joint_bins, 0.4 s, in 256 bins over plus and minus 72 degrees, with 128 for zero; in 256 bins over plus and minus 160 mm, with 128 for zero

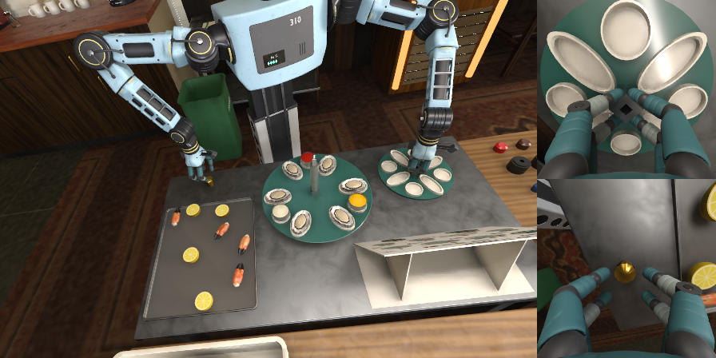R joints 46 116 -123 139 -152 34 -93, 93 -385 72, 0 0 -100, 82 -57 0, 42, tips 19 -29 131, 19 29 131, -19 29 131, -19 -29 131. L joints 69 57 -108 89 -103 55 -6, 441 327 35, 0 0 -100, 72 -69 0, 4, tips 20 9 130, 19 -11 131, -19 -11 130, -19 10 130. Torso joints 815. Base. Camera 864 -310 824, -63 14 -77, 39 91 -15

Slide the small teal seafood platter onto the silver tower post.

128 128 128 128 128 128 128 95 128 128 128 128 128 128 128 128 128 128 128 128 129 129 128 130 128 129 129 0 128 128 128 128 128 128 128 128 128 128 128 128 128 128 128 128
